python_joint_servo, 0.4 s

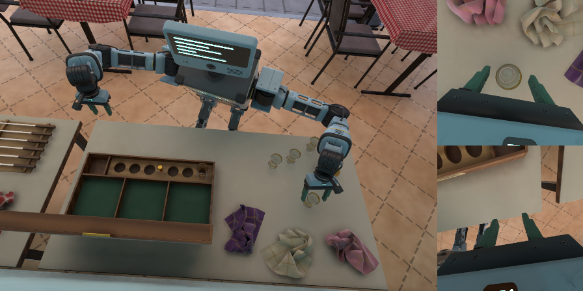R joints 152 62 -86 94 -75 115 -161, 492 -392 203, 0 0 -100, 29 -96 0, 50. L joints 119 91 -67 103 80 -84 33, 492 583 93, 40 15 -91, 37 -93 0, 82. Torso joints 255. Base. Camera 926 247 1022, -49 -12 -86, -34 94 6
right.servo_j([2.653, 1.078, -1.502, 1.644, -1.302, 2.015, -2.803])
right.gripper.move(0.050)
left.servo_j([2.073, 1.585, -1.169, 1.793, 1.395, -1.467, 0.578])
left.gripper.move(0.082)
torso.move(0.255)
base.move(0.000, 0.000, 0.000)

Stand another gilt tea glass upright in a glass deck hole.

left.servo_j([2.041, 1.595, -1.189, 1.805, 1.386, -1.418, 0.590])
left.gripper.move(0.076)
